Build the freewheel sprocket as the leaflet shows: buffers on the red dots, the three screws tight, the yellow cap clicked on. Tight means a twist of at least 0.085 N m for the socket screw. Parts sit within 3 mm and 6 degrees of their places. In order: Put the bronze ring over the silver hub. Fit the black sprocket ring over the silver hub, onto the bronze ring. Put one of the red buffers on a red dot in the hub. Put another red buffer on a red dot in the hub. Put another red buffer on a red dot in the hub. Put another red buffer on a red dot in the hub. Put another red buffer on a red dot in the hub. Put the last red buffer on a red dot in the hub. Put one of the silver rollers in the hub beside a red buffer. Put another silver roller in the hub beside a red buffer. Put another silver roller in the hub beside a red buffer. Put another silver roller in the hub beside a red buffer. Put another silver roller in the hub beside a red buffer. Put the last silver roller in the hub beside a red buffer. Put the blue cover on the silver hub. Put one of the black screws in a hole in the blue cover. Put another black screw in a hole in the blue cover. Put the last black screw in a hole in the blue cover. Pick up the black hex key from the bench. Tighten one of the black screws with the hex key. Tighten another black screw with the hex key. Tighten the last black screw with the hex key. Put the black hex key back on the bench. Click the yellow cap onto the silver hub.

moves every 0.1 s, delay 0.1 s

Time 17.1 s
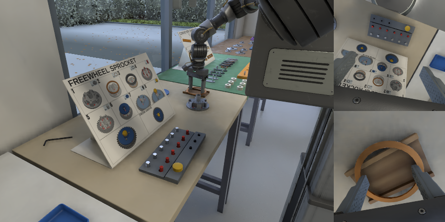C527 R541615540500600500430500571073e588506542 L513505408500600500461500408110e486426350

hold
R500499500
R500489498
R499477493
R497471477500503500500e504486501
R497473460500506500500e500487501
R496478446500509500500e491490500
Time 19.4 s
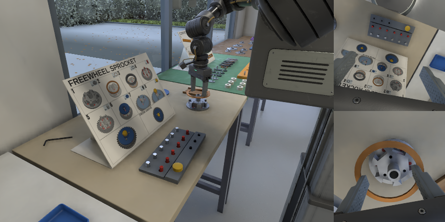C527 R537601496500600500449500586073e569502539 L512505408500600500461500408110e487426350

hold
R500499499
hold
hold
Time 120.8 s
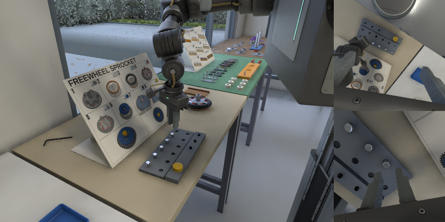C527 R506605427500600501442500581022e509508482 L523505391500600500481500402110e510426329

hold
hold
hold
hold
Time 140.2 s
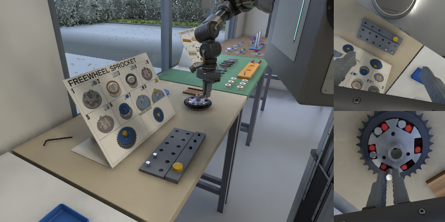C527 R548605500500600500442500581011e579504541 L524505392500600500481500402110e510426329

R500511499
R500512500
R501510500
hold
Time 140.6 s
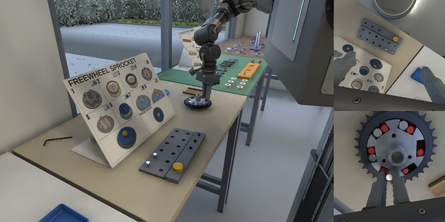C527 R548609499500600500442500581011e578505541 L523505392500600500481500402110e510426329

hold
hold
R500500499500500500510
R500500499500500500506
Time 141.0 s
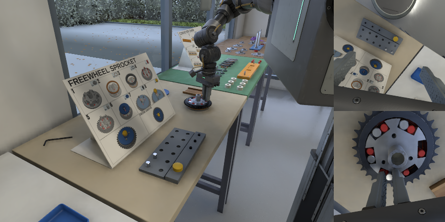C527 R548610499500600500442500581011e578506540 L523505392500600500481500402110e510426329

hold
hold
R500498500
R500488500
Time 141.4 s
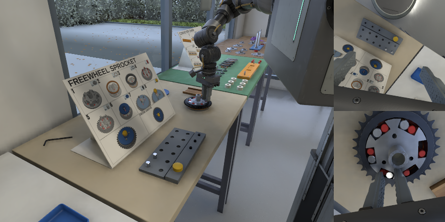C527 R548610499500600500442500581017e578506540 L523505392500600500481500402110e510426329

R499477499
R495470491
R489471479500500500505
R480481464e451492488
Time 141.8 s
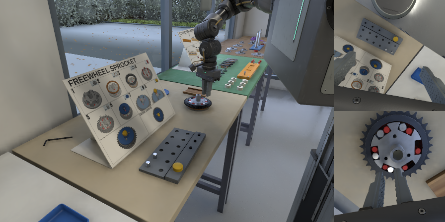C527 R547602498499600500442500581017e579503541 L524505392500600500481500402110e510426329

R474493454e432496479
R469501447
R470503446
R470503446
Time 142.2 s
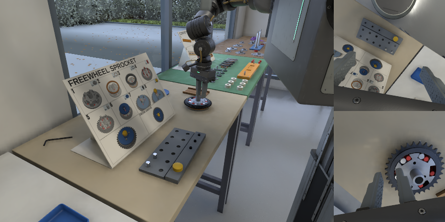C527 R537599480500600500442500581022e557501534 L523505392500600500481500402110e510426329

R472502447
R472502446
R471502446e447501449
R469502446
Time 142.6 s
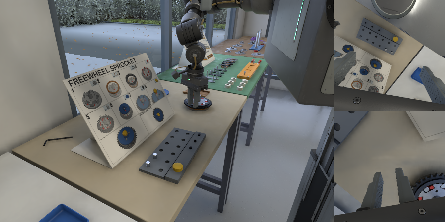C527 R526600460500600500442500582022e532504517 L524505392500600500481500402110e510426329

R470502447
R471502446
R471502447
R471502447
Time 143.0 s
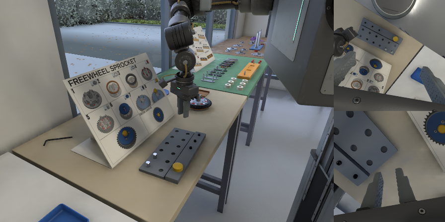C527 R515601439500600500442500581022e516505496 L523505391500600500481500402110e510426329

R471502447e478503448
R471502447e481501448
R471501447e484500447
R471502447e487502446
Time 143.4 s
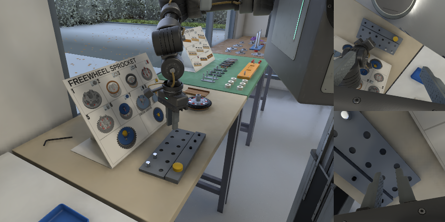C527 R505602422500600500442500581022e507506476 L523505392500600500481500402110e510426329

R471502449
R474505454
R479508462
R487513476
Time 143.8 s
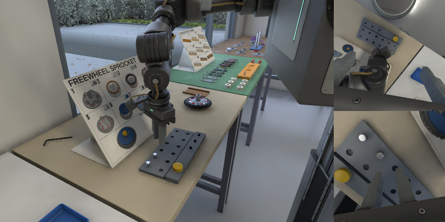C527 R494603400500600500442500581022e503508456 L523505391500600500481500402110e510426329

R494516488
R498513498
hold
hold
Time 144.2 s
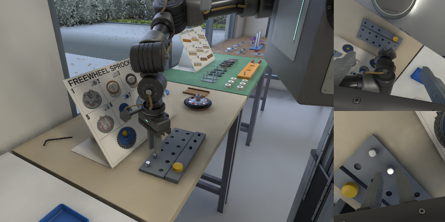C527 R491608395500600500442500581022e503512448 L523505391500600500481500402110e510426329

hold
hold
R500505500
R500510500
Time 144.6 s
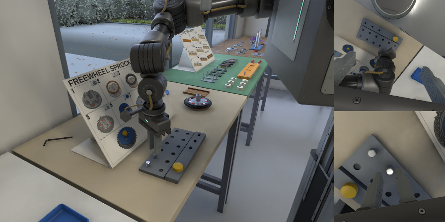C527 R491608396500600500442500581022e503512449 L523505391500600500481500402110e510426329

R500513501
R500511500
R500507500
hold
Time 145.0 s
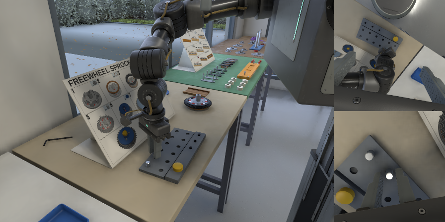C527 R491613396500600500442500581022e504515448 L523505392500600500481500402110e510426329

hold
R500499500500500500477
hold
hold
hold
